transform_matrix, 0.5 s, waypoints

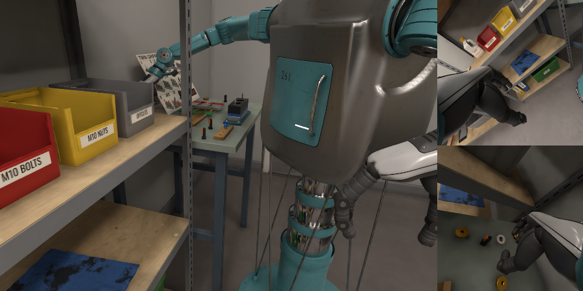R 399 -597 921, 0 1 -100, 99 16 0, 26, tips 16 19 107, 16 76 107, 6 43 74. L 289 378 1003, 0 0 -100, -80 60 0, 70, tips 15 -4 124, 21 -89 125, 4 -89 125. Base. Camera 585 536 1210, -39 -84 -37, -91 41 3
right matrix: -0.157 0.988 -0.002 0.399 0.988 0.157 0.008 -0.597 0.008 -0.001 -1.000 0.921; gripper: 0.026; thumb: 0.016 0.019 0.107; index: 0.016 0.076 0.107; middle: 0.006 0.043 0.074
left matrix: -0.603 -0.797 0.000 0.289 -0.797 0.603 -0.003 0.378 0.002 -0.002 -1.000 1.003; gripper: 0.070; thumb: 0.015 -0.004 0.124; index: 0.021 -0.089 0.125; middle: 0.004 -0.089 0.125
base: 0.000 0.000 0.000

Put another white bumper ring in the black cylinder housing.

right matrix: -0.193 0.981 -0.007 0.440 0.981 0.193 0.000 -0.591 0.002 -0.007 -1.000 0.863; thumb: 0.016 0.018 0.106; middle: 0.006 0.043 0.075
left matrix: -0.603 -0.798 0.000 0.289 -0.798 0.603 -0.003 0.378 0.003 -0.002 -1.000 1.003; thumb: 0.015 -0.005 0.124; middle: 0.004 -0.090 0.125
